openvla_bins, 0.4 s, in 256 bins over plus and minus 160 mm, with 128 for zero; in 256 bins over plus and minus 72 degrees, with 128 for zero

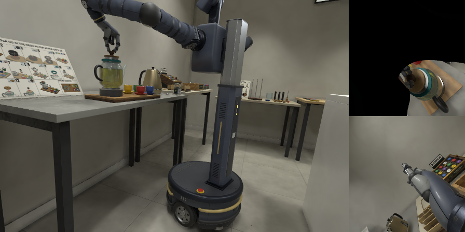R 324 -582 1870, -86 -4 -51, -45 -41 79, 0, tips 64 96 80, 23 80 105, 5 84 111, -13 79 106, -32 68 91. L -323 -345 987, -8 98 21, -67 10 -73, 16, tips 17 -30 125, 24 -61 126, 6 -62 125, -9 -40 62, -21 -40 56. Base. Camera 931, 7 -98 -19

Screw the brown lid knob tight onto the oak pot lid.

128 128 128 128 128 128 0 128 128 128 128 128 128 128 128 128 128 128 128 128 128 128 128 126 128 129 121 126 51 130 136 129 129 122 129 128 124 129 128 128 128 128 128 128 128 128 128
